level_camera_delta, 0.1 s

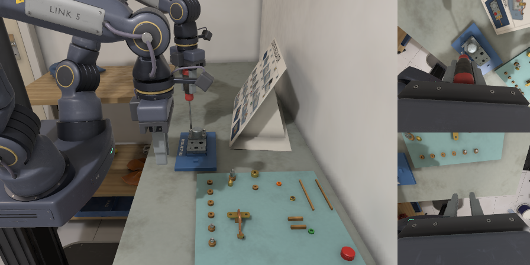R -80 303 487, 0 100 0, -1 0 -100, 24. L -43 313 878, -1 100 0, 65 0 -76, 29. Base. Camera 1350, -2 47 88, 100 4 0

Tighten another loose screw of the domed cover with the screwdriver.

L501501500501443499472
